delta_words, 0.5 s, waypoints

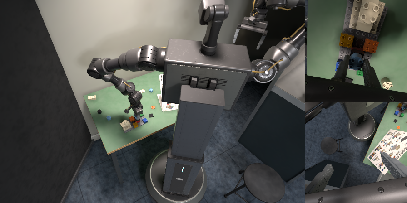R 492 596 914, -10 98 -19, -89 0 45, 110. L -102 1214 899, 0 100 0, -50 0 86, 30. Base. Camera 2022, 1 76 65, 100 -1 0

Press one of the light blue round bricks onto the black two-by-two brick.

R right 0 L right 1 down 11 near 1 close 30 B500500500
